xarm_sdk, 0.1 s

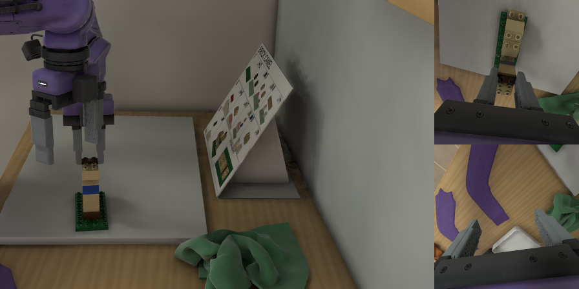R 454 -318 281, 0 0 -100, 56 83 0, 94. L 445 -51 151, 0 0 -100, 99 15 0, 31. Base. Camera 617 -1268 662, 6 93 -37, 100 -5 5
right.set_servo_cartesian([453.7, -318.4, 281.3, 179.9, 0.2, 145.6])
right.set_gripper_position(850)
left.set_servo_cartesian([445.3, -50.6, 150.7, 180.0, 0.1, 98.7])
left.set_gripper_position(281)
base.move(0.0, 0.0, 0.0)

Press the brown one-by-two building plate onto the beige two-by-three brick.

right.set_servo_cartesian([453.9, -318.1, 281.3, 179.9, 0.2, 145.6])
left.set_servo_cartesian([445.3, -50.8, 150.5, 179.8, 0.1, 98.7])
left.set_gripper_position(0)
base.move(-0.1, 0.0, 0.0)
